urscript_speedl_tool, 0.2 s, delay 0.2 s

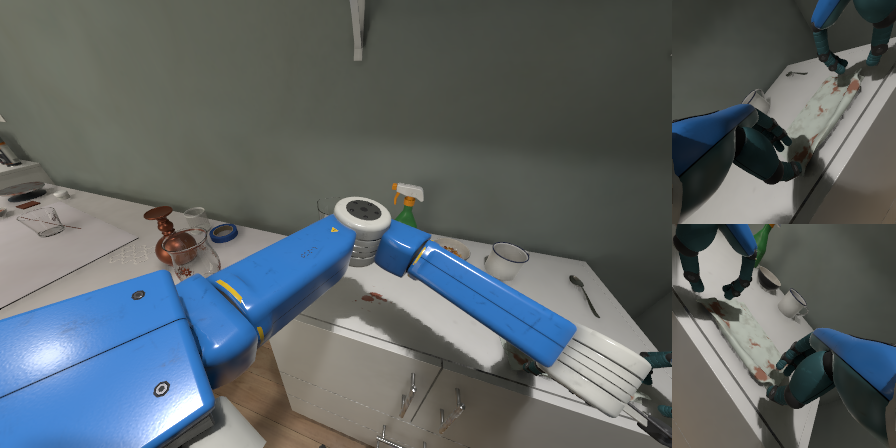R 546 459 151, 0 99 12, 3 -12 99, 28, tips 15 25 124, 21 68 125, 4 68 125. L 377 460 212, 7 99 10, -60 12 -79, 28, tips 16 -25 124, 21 -68 126, 4 -69 125. Base. Head 33 35. Camera 611, 0 57 82, 100 0 0

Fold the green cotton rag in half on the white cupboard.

speedl(in_tool([0.001, 0.000, -0.004, 0.10, 0.00, 0.01]), a=5) # right
rq_move(180) # right
set_thumb([0.000, 0.000, 0.000]) # right
set_index([0.000, 0.000, 0.000]) # right
set_middle([0.000, 0.000, 0.000]) # right
speedl(in_tool([0.001, 0.002, -0.005, -0.08, -0.01, 0.00]), a=5) # left
rq_move(180) # left
set_thumb([0.000, 0.000, 0.000]) # left
set_index([0.000, 0.000, 0.000]) # left
set_middle([0.000, 0.000, 0.000]) # left
set_base([0.000, 0.000, 0.00])
set_head([0.00, 0.00])
